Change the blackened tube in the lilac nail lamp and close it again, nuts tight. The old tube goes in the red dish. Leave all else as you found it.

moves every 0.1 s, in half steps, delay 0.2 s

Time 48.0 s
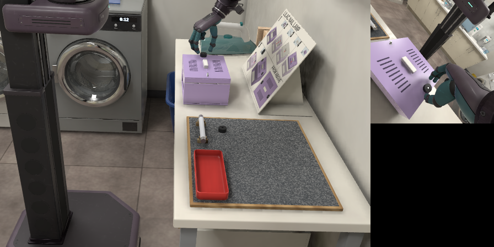C530 R524634629500600500407500462039t515520625i523574625m506574625r490540566l479539560e504541580

R498506499
hold
hold
hold
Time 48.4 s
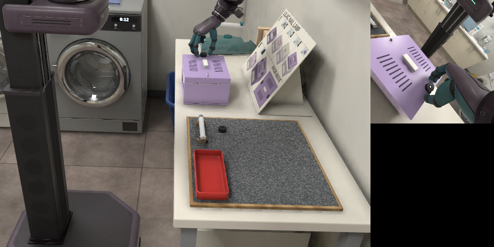C530 R525637629500600500407500462039t515520625i523574625m506574625r490540566l479539560e504543580

Rt500513500i500488500m500488500
R499498497500498500500
R499498497500488500500t500512500i500487500m500488500
R498500499500472500500t500503499i500499499m500500499
R498500499500448500500t501510496i499497498m500497498r500500498l500500498
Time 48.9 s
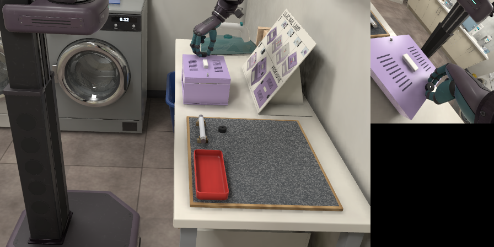C530 R525637629500600500408500462021t515529625i523564626m506565626r490540566l479539560e504543580

R496500498500424500500t502518493i499493497m500494496r500500497l501500497
R497500496500394500500t501520493i499490497m500492497
R497498496500370500500i499489497m500491497r500500497l501501497
R497498496498354499500t499519494r500500497
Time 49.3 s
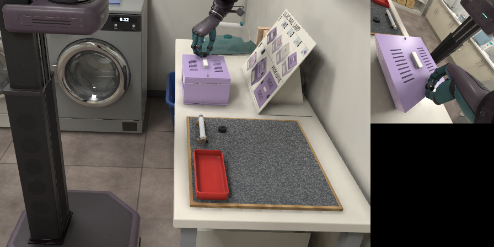C530 R525637629500600500423500436018t517531624i523564625m506564624r490540564l479539558e503543584

R497498496498348499500i499491497l500500498
R499498497498346499500t500520493r500500497l500500498
R499498497498346499500
R499498497500346500500t502520493r500501497l500501498
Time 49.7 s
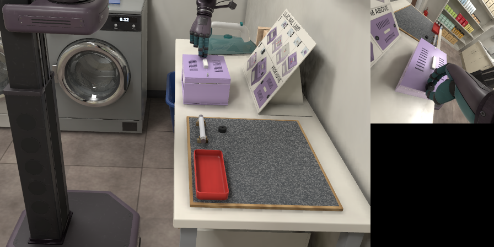C530 R525637629500600500493500400018t515530624i524563625m506563625r490540561l479540555e501535590

R499498497500346500500
R499498497500346500500
R499498497500346500500t504521493i498493498r499501499l500501498
R499498497501346498500
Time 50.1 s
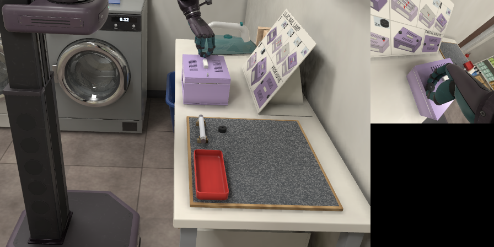C530 R525637629500600500572500431018t514530624i524562624m506563624r491541558l479541553e499523586

R499498497501346498500e494454413
R497498496501346498500i499494498m499494497r500501499
R497498496500346500500e501488387
R497498496500346500500
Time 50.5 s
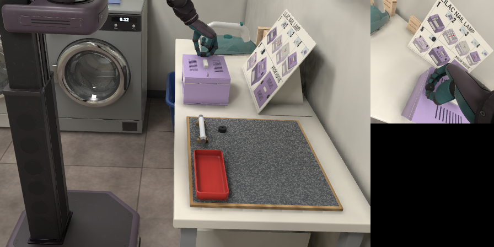C530 R525637629500600500599500511018t515529624i523562624m506562624r490542557l478541551e497513576

R497498496502346501500
R499498497502346501500
R500498496502346501500
R500498496502346501500e524574456
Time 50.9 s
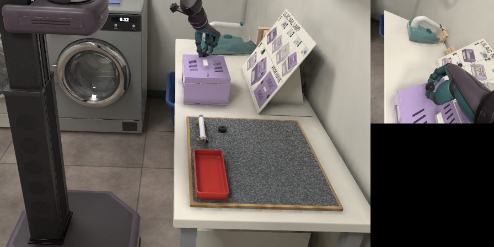C530 R524637629500600499556501583018t515529624i523562625m505562624r490542556l478541551e497512559

R500496496502346501500
R499496497502346501500
R499498497501346503500
R499498497501346503500
